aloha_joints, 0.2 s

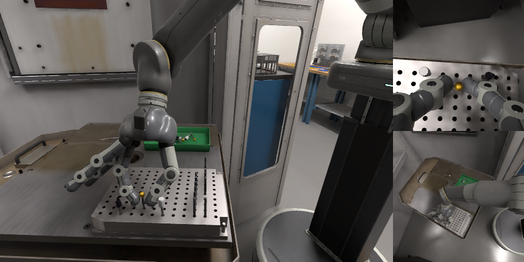R joints -4 60 -20 79 51 57 -44, 777 23 74, 28 42 -86, 90 -43 8, 9, tips 0 -19 176, 30 125 157, 0 14 178, -30 125 157. Torso joints 853. Base. Camera 806 362 359, -36 -84 -41, -92 40 0
[-0.078, 1.044, -0.353, 1.373, 0.892, 0.994, -0.762, 0.06, 0.000, -0.019, 0.176, 0.030, 0.125, 0.157, 0.000, 0.014, 0.178, -0.030, 0.125, 0.157, 0.853, 0.000, 0.000, 0.000]

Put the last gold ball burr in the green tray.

[-0.076, 1.047, -0.352, 1.373, 0.895, 0.990, -0.764, 0.00, 0.000, -0.013, 0.176, 0.030, 0.124, 0.158, 0.000, 0.008, 0.178, -0.030, 0.125, 0.156, 0.853, 0.000, 0.000, 0.000]
